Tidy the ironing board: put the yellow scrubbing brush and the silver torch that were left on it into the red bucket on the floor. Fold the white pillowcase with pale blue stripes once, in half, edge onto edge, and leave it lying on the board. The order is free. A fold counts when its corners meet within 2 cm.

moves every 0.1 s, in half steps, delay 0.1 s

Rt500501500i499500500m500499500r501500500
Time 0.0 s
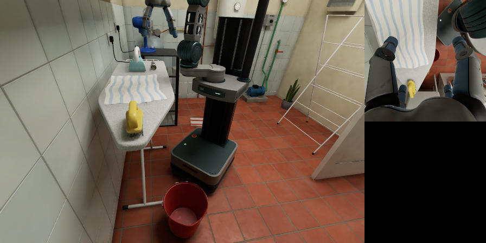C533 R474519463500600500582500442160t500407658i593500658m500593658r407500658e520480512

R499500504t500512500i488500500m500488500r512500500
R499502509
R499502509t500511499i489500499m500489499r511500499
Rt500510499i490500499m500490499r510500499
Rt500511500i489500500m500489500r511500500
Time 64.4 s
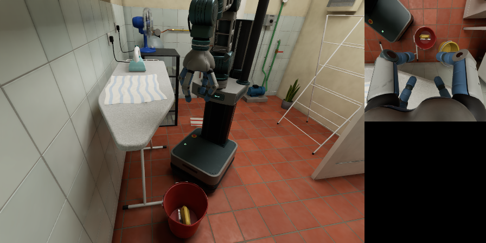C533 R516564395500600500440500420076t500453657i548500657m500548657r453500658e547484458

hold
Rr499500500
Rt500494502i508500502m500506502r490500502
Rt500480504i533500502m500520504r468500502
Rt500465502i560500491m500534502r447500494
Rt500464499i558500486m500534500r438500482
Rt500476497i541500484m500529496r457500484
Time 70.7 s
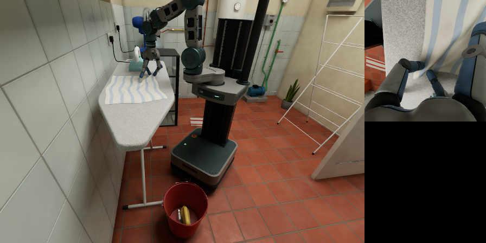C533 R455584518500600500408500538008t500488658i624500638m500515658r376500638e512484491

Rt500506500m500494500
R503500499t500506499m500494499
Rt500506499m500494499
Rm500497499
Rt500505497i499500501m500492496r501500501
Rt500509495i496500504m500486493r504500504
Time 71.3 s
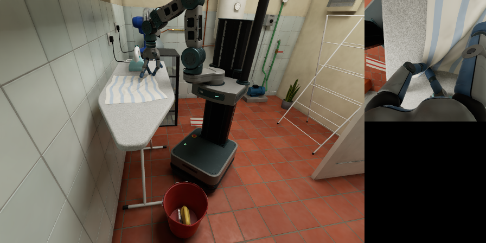C533 R455584518500600500408500538000t500493659i624500638m500512659r376500638e513484491

Ri493500506r507500506
Ri493500506r507500506
Ri493500506r507500506
R501498498i493500505r507500505
R503486492500504500500i493500505m500487494r507500505
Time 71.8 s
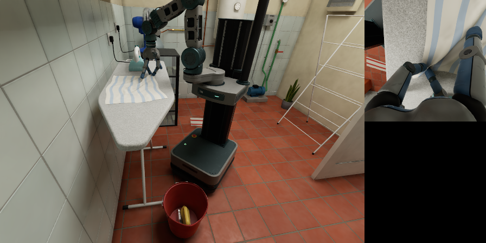C533 R455584518500600500408500538000t500493659i616500645m500511659r384500645e513484491

R504470486500510500500t500508496
R507454478500514500500i494500504m500488494r506500504
R509446472500516500500
R510444466500516500500
R512446464500518500500
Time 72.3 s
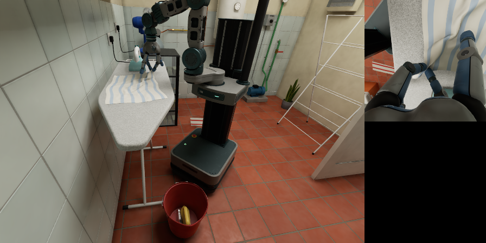C533 R457572512500600501413499550000t500493659i607500651m500511659r393500651e521484486

R512454464498522499500
R513460463498526499500
R514464457498532499500
R517464449500536500500
R516466446500536500500
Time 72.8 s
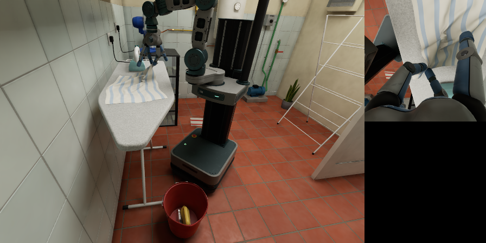C533 R460562502500600500427500568000t500493659i606500652m500511659r393500652e528484482

R516468446498536499500
R518476444498536499500
R519482443500538500500
R519490443500538500500
R519498443498536499500
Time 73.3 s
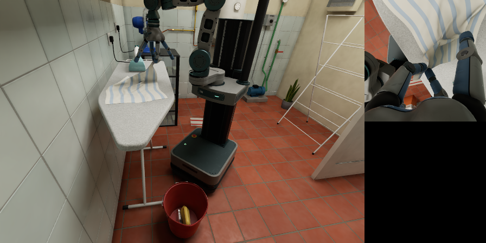C533 R466555485500600501458499591000t500493659i606500652m500511659r393500652e537484476

R519506443498536499500
R520512441500536500500
R520520441500538500500
R520526441500538500500
R520528441497536501500
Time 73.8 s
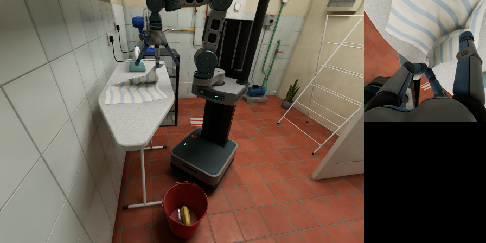C533 R471559470500600501491499600000t500493659i606500652m500511659r393500652e542484474

R519528443499536502500
R516528451499534502500
R514530457500530500500
R511532462498520499500
R512534464498512499500
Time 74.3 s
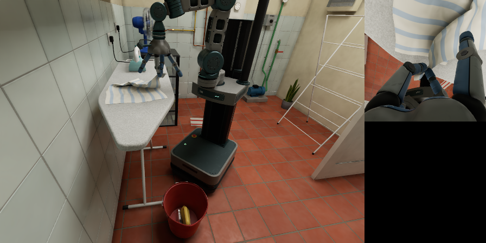C533 R475567457500600501519499598000t500493659i606500652m500511659r394500652e543484471

R510538466499510502500
R511542469499510502500
R510542471500508500500
R508542474500508500500
R507536476499506502500
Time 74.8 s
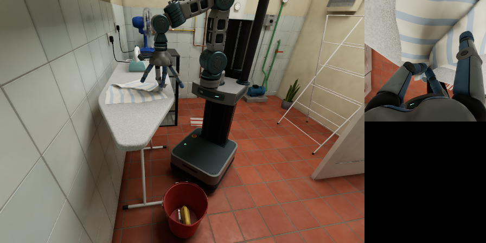C533 R478578448501600501528499596000t500493659i606500652m500511659r394500652e540484469

R508530481499506502500
R504516491
hold
R500500500
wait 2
R499500497t500508496i500500499m500489494
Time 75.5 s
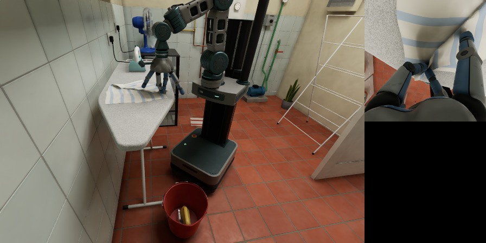C533 R479582446500600500530500595000t500493659i606500652m500511659r394500652e539484468

R500500493t500501497i505500497m500495496r495500497
R499502490t500490499i511500492m500507498r490500493
R499502490t500482500i514500490m500514499r486500489
R498502489t500482500m500516500r489500491
R498500489t500489500i507500494m500511500r491500492
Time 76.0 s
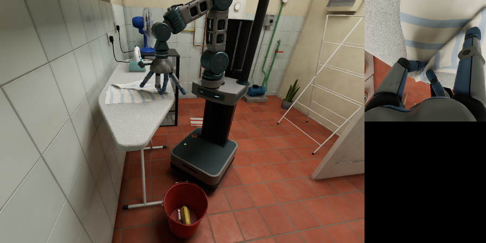C533 R479582444500600500530500595019t500480658i617500644m500519657r383500644e538484467

R499500490i505500495m500505500
R499500490
R498494482
R498486474
R498472474
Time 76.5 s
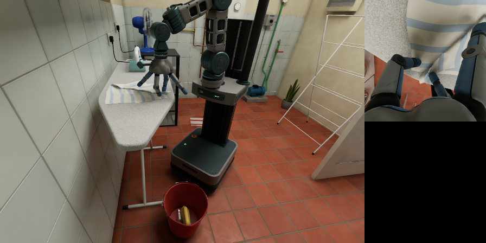C533 R478581439500600500530500595034t500473658i624500639m500526657r376500638e537484466

R496458481
R492448494500496500500
R487448508500490500500
R483464518498480499500
R479482524498468499500
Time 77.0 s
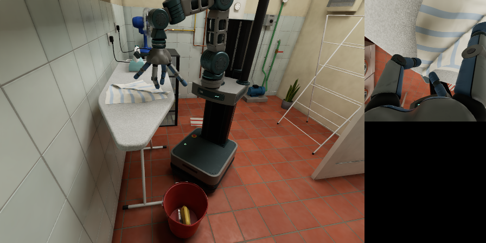C533 R476570438499600500525500597034t500473658i624500639m500526657r376500638e539484467

R475494531501462498500
R471496536500462500500
R470498538500462500500
R470498538500462500500
R471498536500462500500
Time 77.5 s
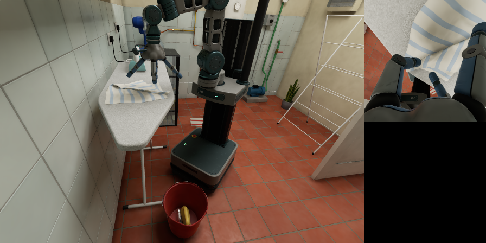C533 R469568447500600500490500600034t500473658i624500639m500526657r376500638e535484469

R471498536500462500500
R472500539502462501500
R472500539502464501500
R472500539500464500500
R472502539500462500500
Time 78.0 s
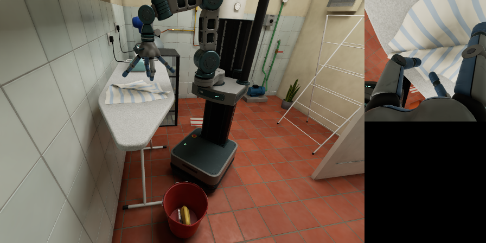C533 R461568458500600500454500589034t500473658i624500639m500526657r376500638e529484473

R472504539500462500500
R472504539500462500500
R472506539500462500500
R472506539500462500500
R473506537500462500500
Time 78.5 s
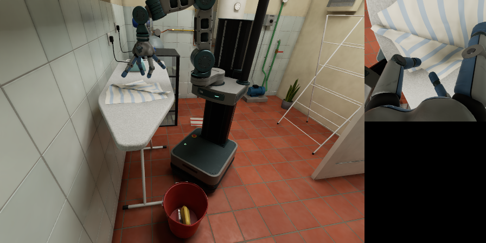C533 R453569468500600500425501566034t500473658i624500639m500526657r376500638e522484476

R473508540502462501500
R473508540502462501500
R473508540500464500500
R472508539500464500500
R472508539500464500500
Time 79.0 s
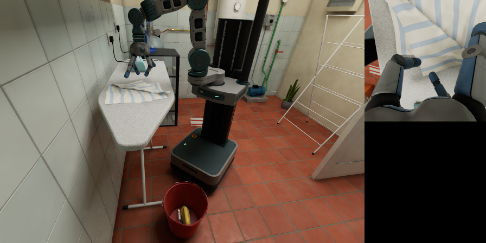C533 R446571479500600500407500536034t500473658i624500639m500526657r376500638e514484481

R477508535500466500500
R481506528500472500500
R487504520499480502500
R491504513499488502500
hold
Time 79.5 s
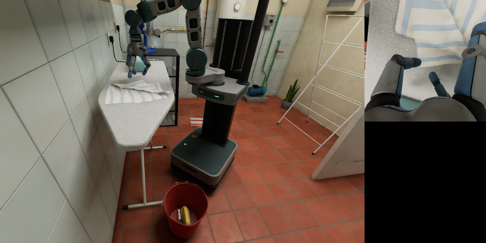C533 R441573486500600499401500514034t500473658i624500639m500526657r376500638e510485484

hold
R500498500502500501500
hold
hold
R500502500500496500500t500502500m500499500
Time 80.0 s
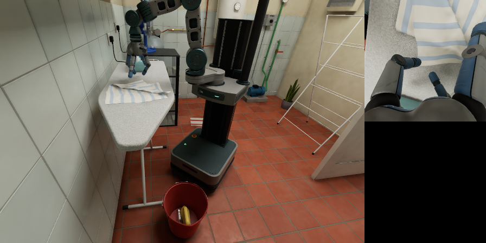C533 R441573486500600500401500513034t500473658i624500639m500526657r376500638e510485484

R500502500500492500500t500504498i499500501m500495498r501500501
R500502500500484500500t500503500i500500499m500497500r500500499
R502502501500478500500t500503499i499500500m500496499r501500500
R501504503500470500500t500501501i501500499m500500501r499500499
R501506503500464500500t500502499i500500501m500497499r500500501
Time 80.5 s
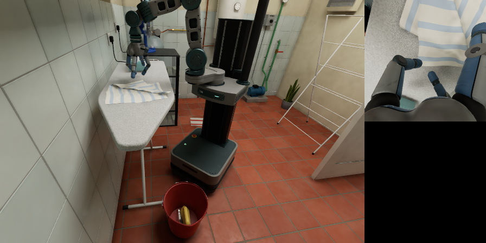C533 R441573486500600500400500500026t500477657i623500639m500523657r377500639e510485485

R501506503501462498500t500499500i501500499m500501500r499500500
R502504504501464498500m500501501e498500496
R502504504500464500500t500499501
R502504501500462500500
R501504503500462500500
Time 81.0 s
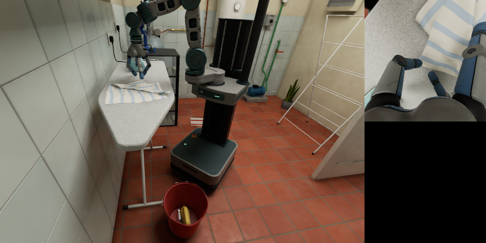C533 R442575487500600500408500462028t500477657i624500638m500524658r376500638e509485485

R501504503500464500500
R501504503500464500500
R501506503500464500500
R501506503500462500500
R501504503500462500500
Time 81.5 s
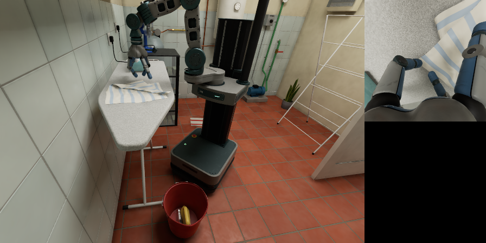C533 R442576488500600500426500433028t500477658i624500638m500524658r376500638e509485487

R501504503500464500500
R502504501500464500500
R502504501500464500500
R501504503500462500500
R501506503500462500500
